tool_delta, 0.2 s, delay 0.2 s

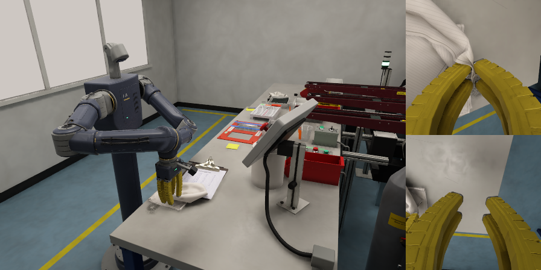R -132 611 868, 0 100 0, -42 0 -91, 32. L -183 742 1078, 1 86 -51, -37 -47 -80, 2. Camera 1661, -1 38 92, 100 3 0

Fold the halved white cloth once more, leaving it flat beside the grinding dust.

R500500500500500500498 L457492509509494497498
